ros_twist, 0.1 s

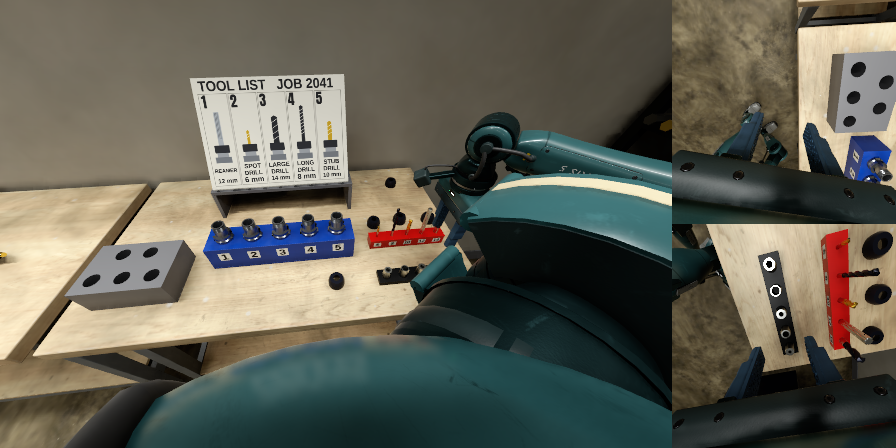R 191 -446 973, 0 0 -100, 84 -55 0, 50. L 493 266 1053, 0 0 -100, 64 -77 0, 50. Base. Head -40 46. Camera 91 -52 1334, 53 -45 -72, -64 -76 0

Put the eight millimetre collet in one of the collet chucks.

right_twist: {linear: {x: 0.004, y: 0.021, z: -0.122}, angular: {x: 0.01, y: 0.02, z: -0.09}}
right_gripper: {position: 0.044}
left_twist: {linear: {x: 0.000, y: 0.000, z: 0.000}, angular: {x: 0.00, y: 0.00, z: 0.00}}
left_gripper: {position: 0.050}
cmd_vel: {linear: {x: 0.000, y: 0.000}, angular: {z: 0.00}}
head: {pan: 0.00, tilt: 0.00}
